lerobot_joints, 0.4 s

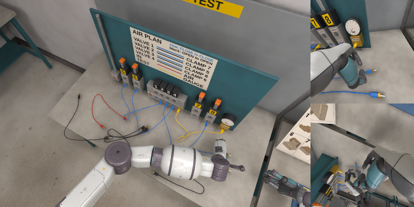R joints 90 55 -47 60 117 -87 99, 848 -441 952, 19 98 -3, 0 -3 -100, 8, tips 24 38 133, 26 79 136, 9 54 93. L joints 108 0 -88 70 35 -80 111, 876 -247 837, 17 -26 -95, -87 -49 -2, 8, tips 24 -38 133, 26 -79 135, 8 -54 93. Torso joints 380. Base. Camera 469 -84 1949, 40 25 -88, 49 -87 -3
{"right_j1.pos": 90.0, "right_j2.pos": 55.4, "right_j3.pos": -46.6, "right_j4.pos": 59.6, "right_j5.pos": 117.1, "right_j6.pos": -87.3, "right_j7.pos": 98.7, "right_grip.pos": 7, "right_thumb_x.pos": 23.8, "right_thumb_y.pos": 37.7, "right_thumb_z.pos": 133.1, "right_index_x.pos": 26.5, "right_index_y.pos": 79.1, "right_index_z.pos": 135.8, "right_middle_x.pos": 8.9, "right_middle_y.pos": 53.9, "right_middle_z.pos": 93.1, "left_j1.pos": 107.6, "left_j2.pos": -0.1, "left_j3.pos": -88.1, "left_j4.pos": 70.2, "left_j5.pos": 35.3, "left_j6.pos": -80.0, "left_j7.pos": 110.7, "left_grip.pos": 7, "left_thumb_x.pos": 24.2, "left_thumb_y.pos": -38.2, "left_thumb_z.pos": 133.2, "left_index_x.pos": 26.3, "left_index_y.pos": -78.5, "left_index_z.pos": 134.9, "left_middle_x.pos": 8.3, "left_middle_y.pos": -54.2, "left_middle_z.pos": 92.9, "t1.pos": 379.5, "forward.pos": 0.0, "left.pos": 0.0, "turn_left.pos": 0.0}

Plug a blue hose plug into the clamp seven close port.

{"right_j1.pos": 90.2, "right_j2.pos": 55.4, "right_j3.pos": -46.6, "right_j4.pos": 59.7, "right_j5.pos": 117.1, "right_j6.pos": -87.3, "right_j7.pos": 98.9, "right_grip.pos": 7, "right_thumb_x.pos": 23.3, "right_thumb_y.pos": 37.0, "right_thumb_z.pos": 133.1, "right_index_x.pos": 26.7, "right_index_y.pos": 79.0, "right_index_z.pos": 136.1, "right_middle_x.pos": 8.9, "right_middle_y.pos": 54.0, "right_middle_z.pos": 92.3, "left_j1.pos": 107.0, "left_j2.pos": -3.3, "left_j3.pos": -89.4, "left_j4.pos": 64.8, "left_j5.pos": 35.1, "left_j6.pos": -77.3, "left_j7.pos": 110.6, "left_grip.pos": 7, "left_thumb_x.pos": 24.5, "left_thumb_y.pos": -38.1, "left_thumb_z.pos": 133.3, "left_index_x.pos": 26.2, "left_index_y.pos": -79.3, "left_index_z.pos": 135.3, "left_middle_x.pos": 8.2, "left_middle_y.pos": -54.2, "left_middle_z.pos": 93.1, "t1.pos": 378.0, "forward.pos": 0.0, "left.pos": 0.0, "turn_left.pos": 0.0}
